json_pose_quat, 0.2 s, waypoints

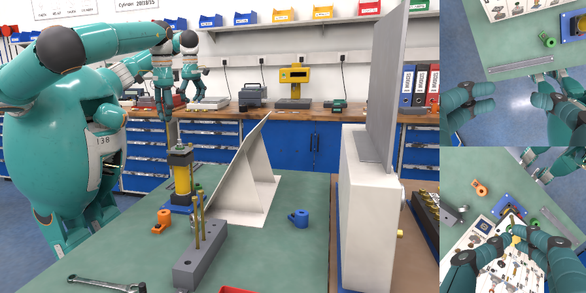R 381 -27 303, -4 6 -100, -71 70 7, 0, tips 0 -9 145, 12 7 146, -12 10 147. L 331 277 305, 0 0 -100, -25 -97 0, 41, tips 0 30 129, 12 -28 130, -12 -28 130. Base. Camera 850 -850 457, -33 91 -26, 94 33 -4
{"right": {"position": [0.381, -0.027, 0.303], "rotation": [0.006, 0.385, -0.922, -0.034], "gripper": 0.000, "thumb": [0.000, -0.009, 0.145], "index": [0.012, 0.007, 0.146], "middle": [-0.012, 0.010, 0.147]}, "left": {"position": [0.331, 0.277, 0.305], "rotation": [0.000, 0.992, -0.126, -0.001], "gripper": 0.041, "thumb": [0.000, 0.030, 0.129], "index": [0.012, -0.028, 0.130], "middle": [-0.012, -0.028, 0.130]}, "base": [0.000, 0.000, 0.000]}

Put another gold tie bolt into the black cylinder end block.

{"right": {"position": [0.380, -0.026, 0.244], "rotation": [0.004, 0.385, -0.922, -0.030], "thumb": [0.000, 0.001, 0.140], "index": [0.012, 0.001, 0.143], "middle": [-0.012, -0.001, 0.142]}, "left": {"position": [0.330, 0.277, 0.306], "rotation": [0.001, 0.992, -0.126, 0.002], "index": [0.012, -0.029, 0.131], "middle": [-0.012, -0.029, 0.131]}}
